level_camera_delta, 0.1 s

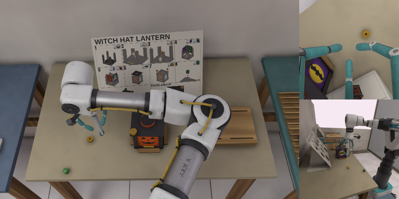R -225 930 497, 1 100 -1, -48 1 88, 33, tips 0 -23 199, 20 11 199, -20 11 199. Base. Camera 1048, -4 83 55, 100 4 0

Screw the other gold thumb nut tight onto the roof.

R460527508501452501499i500500500m500500500 B500500500
